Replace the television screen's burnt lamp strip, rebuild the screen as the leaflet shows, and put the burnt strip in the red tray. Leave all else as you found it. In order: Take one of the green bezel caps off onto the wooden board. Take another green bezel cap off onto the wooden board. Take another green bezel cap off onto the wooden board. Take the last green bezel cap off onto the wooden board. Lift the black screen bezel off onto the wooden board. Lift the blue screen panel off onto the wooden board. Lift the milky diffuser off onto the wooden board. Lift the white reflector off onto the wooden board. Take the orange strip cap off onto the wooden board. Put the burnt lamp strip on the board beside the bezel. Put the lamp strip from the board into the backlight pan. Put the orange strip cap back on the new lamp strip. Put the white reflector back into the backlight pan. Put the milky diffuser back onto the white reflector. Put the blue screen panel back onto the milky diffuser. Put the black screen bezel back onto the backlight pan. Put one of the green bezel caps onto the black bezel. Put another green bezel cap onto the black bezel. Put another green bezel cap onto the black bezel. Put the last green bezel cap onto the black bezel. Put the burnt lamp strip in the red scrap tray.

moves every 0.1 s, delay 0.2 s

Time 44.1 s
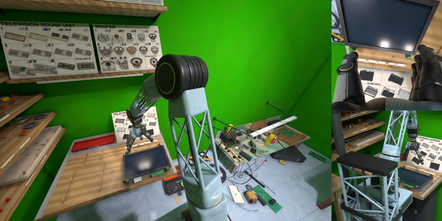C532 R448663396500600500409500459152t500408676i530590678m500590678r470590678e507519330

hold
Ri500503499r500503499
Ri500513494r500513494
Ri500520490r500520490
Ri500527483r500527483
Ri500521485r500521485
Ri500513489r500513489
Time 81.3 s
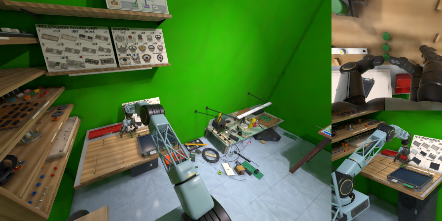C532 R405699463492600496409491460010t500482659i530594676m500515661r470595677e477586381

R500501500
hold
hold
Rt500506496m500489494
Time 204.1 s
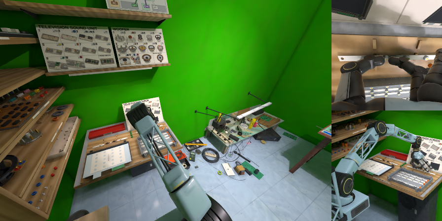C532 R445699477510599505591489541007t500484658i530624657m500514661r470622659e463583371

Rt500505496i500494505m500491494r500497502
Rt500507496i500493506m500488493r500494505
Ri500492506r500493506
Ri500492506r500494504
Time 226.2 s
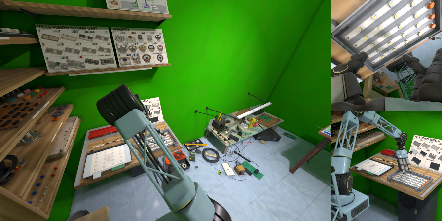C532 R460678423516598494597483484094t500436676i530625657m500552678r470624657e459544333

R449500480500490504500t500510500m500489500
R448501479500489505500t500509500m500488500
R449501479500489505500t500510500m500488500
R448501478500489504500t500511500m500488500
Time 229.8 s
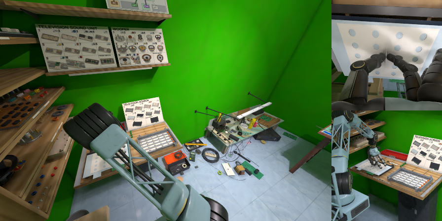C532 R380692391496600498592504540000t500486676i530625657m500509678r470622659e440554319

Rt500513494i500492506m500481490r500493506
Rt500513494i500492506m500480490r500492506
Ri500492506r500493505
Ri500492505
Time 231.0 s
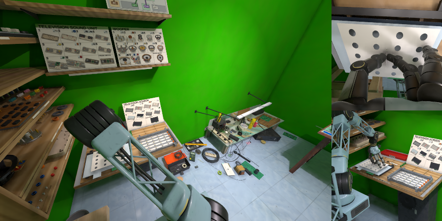C532 R384686393496600498592504540000t500487675i530600674m500508677r470608670e443552318

R548499524i500496502
R550500525
R550500523
R550500523
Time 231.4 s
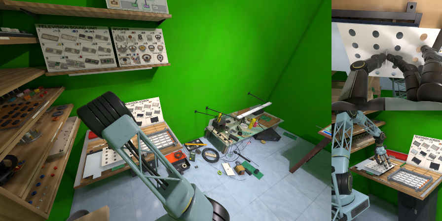C532 R404685403496600498591504540000t500487675i530596676m500508677r470608670e452545325

R550500523
R551499524
R551499524
R551499525
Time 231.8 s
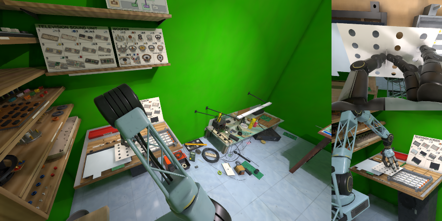C532 R422685412496600498591504540000t500487675i530595676m500508677r470608670e459542330

R550500526
R549499525e516499517
R549499525
R549499525
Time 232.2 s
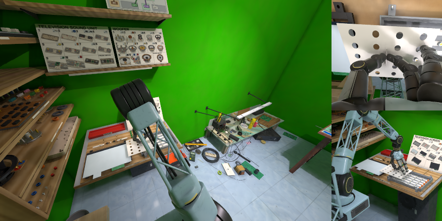C532 R444685423496600498591504540000t500487675i530595676m500508677r470608670e468541338

R548501524
R545503522
R536506518
R527508514
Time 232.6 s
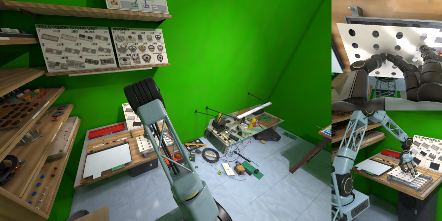C532 R466685434496600498591504540000t500487675i530595676m500508677r470608670e478541348

R515508508
R506507503
R502504500
R500502500
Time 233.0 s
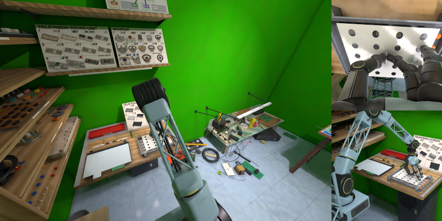C532 R474688438496600498591504540000t500487675i530595676m500508677r470608670e481543352

hold
hold
R500503499
R500506499
R500510499500500499500
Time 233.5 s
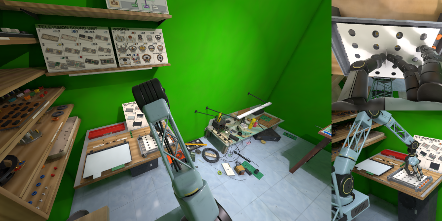C532 R474689439496600498592504540000t500487675i530595676m500508677r470608670e481544353

R500512499501500499500
R499511500
R500508501
R500505501
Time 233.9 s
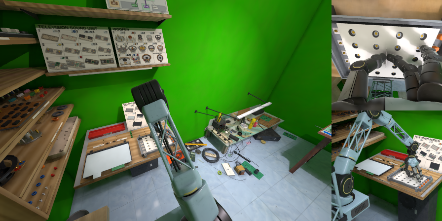C532 R474693438497600498592503540000t500487675i530595676m500508677r470608670e479546354

R500504499
R500504499
hold
hold
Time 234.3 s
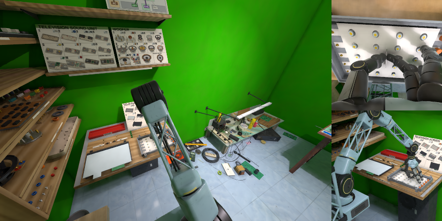C532 R474696438498600500592502540000t500487675i530596676m500508677r470608670e479547355

hold
R500500500500500500500
hold
hold
hold
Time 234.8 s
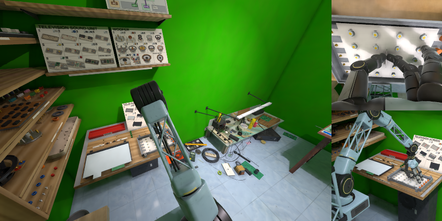C532 R474696439499600500591501541000t500488675i530597676m500508677r470608670e478547354

R500500500500500500500
hold
hold
hold
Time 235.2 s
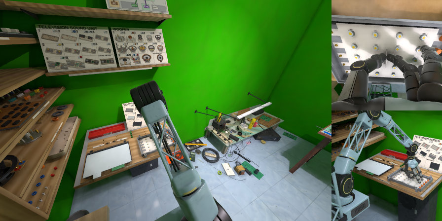C532 R474696439499600500591501541000t500488675i530596676m500508677r470608670e478547354

hold
Rt500507498i500499500m500490496
Rt500499500i500499500m500499500
Ri500500501m500501500
Ri500500501
Rt500499499m500500499
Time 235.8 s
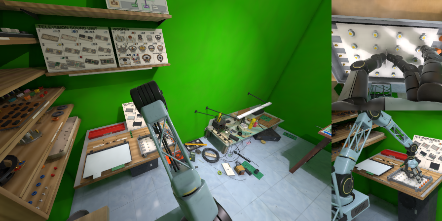C532 R474696439499600500591501541000t500487676i530596675m500509678r470608670e478547354

Ri500499500m500501499
Rt500497500m500502500
Rm500502500
R500499500t500499500i500499500
R501498499499500501500t500501500
R501494498498500502500t500501500
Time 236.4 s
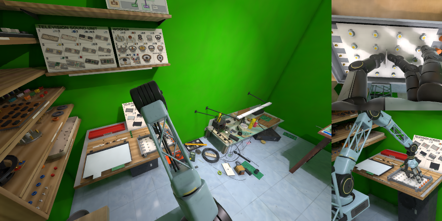C532 R474696439499600500591501541005t500483675i530597676m500512677r470608670e478547354

R500487498
R495481496501500501500t500497500i500506497m500504500r500504497
R488478490t500492500i500516491m500509500r500509493
R480481482503501501500t500489501i500519489m500512501r500509493
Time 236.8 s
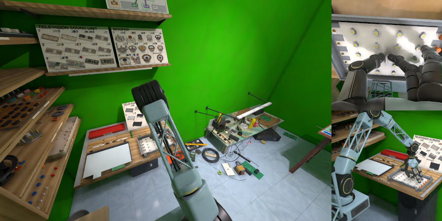C532 R474693438497600499591503540005t500484675i530596676m500512677r470608670e480545354

R471486475504501501500t500487501i500517488m500513501r500511491
R464491468506500501500t500487500i500512490m500512500r500509493
R459495464506500502500t500487500i500508493m500512500
R458498462506500502500t500489500i500506495m500511500r500503497
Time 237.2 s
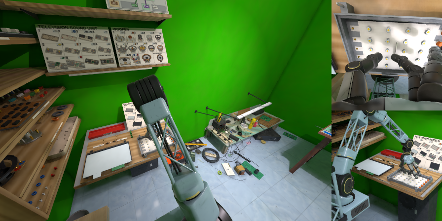C532 R466685431495600503592503540026t500474676i530615665m500524678r470618663e478538344

R459500462507500502500r500501499
R458502462507500502500
R457502462507500502500
R457502462506500502500
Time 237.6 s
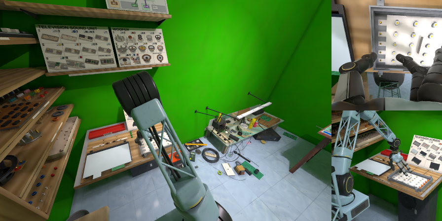C532 R446684414492599514592501540053t500461676i530624657m500538678r470624657e472531326

R457501462506500502500t500499500
R459500463507500502500
R461500465507500502500
R463499467506500502500
